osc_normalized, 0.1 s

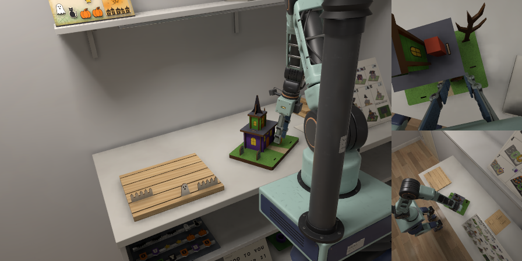R 454 -197 56, 16 8 -98, 46 -89 0, 43. Base. Camera -417 529 650, 83 -34 -44, -42 -90 -10

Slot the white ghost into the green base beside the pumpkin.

[0.000, 0.005, 0.115, -0.013, -0.003, 0.028, 0.38, 0.000, 0.000, 0.000]
